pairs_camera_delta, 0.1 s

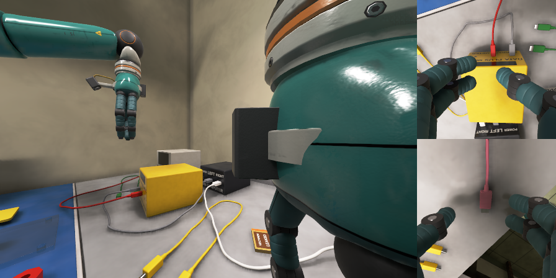R 58 119 63, 0 100 0, -8 0 -100, 53, tips 0 -42 146, 12 31 147, -12 27 147. L -206 -15 353, 3 100 -8, -44 9 89, 20, tips 0 19 145, 12 -18 146, -12 -18 146. Base. Head 36 0. Camera 185, 0 -100 0

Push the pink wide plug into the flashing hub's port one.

R: position x=-1 y=+9 z=+0 grip=-17 thumb thumb_x=+0 thumb_y=+12 thumb_z=+0 index index_x=+0 index_y=-9 index_z=+0 middle middle_x=+0 middle_y=-5 middle_z=+0 | L: grip=+1 thumb thumb_x=+0 thumb_y=+1 thumb_z=+0 index index_x=+0 index_y=+0 index_z=+0 middle middle_x=+0 middle_y=+0 middle_z=+0 | head pan=-0.1 tilt=+0.0
